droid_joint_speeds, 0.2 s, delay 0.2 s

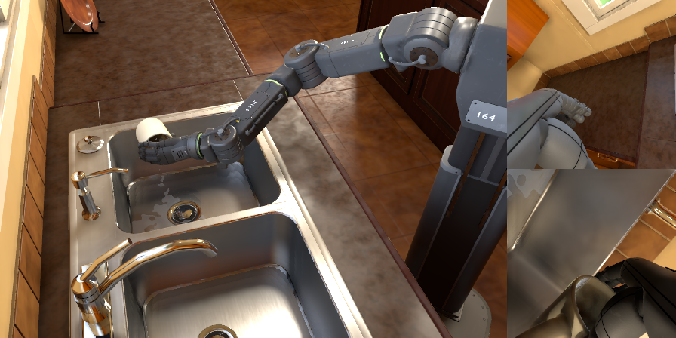R joints -20 61 9 84 -18 -62 10, 339 -748 191, -38 -90 -21, 92 -36 -15, 77, tips 13 -5 105, 19 89 104, 4 81 107, -10 79 104, -23 81 89. L joints 147 7 -122 77 118 -68 59, 538 -12 587, 0 0 -100, -100 0 0, 81, tips 13 10 103, 18 -89 104, 3 -90 105, -11 -90 102, -24 -88 86. Torso joints 829. Camera 1004 -115 943, -64 -35 -68, -48 88 0

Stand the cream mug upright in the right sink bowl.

[-0.15, -0.09, 0.35, -0.01, 0.54, 0.28, 0.00, 0.23, 0.000, 0.000, 0.000, 0.000, 0.000, 0.000, 0.000, 0.000, 0.000, 0.000, 0.000, 0.000, 0.000, 0.000, 0.000, 0.00, 0.00, 0.00, 0.00, 0.00, 0.00, 0.00, 0.00, 0.000, 0.000, 0.000, 0.000, 0.000, 0.000, 0.000, 0.000, 0.000, 0.000, 0.000, 0.000, 0.000, 0.000, 0.000, 0.000]
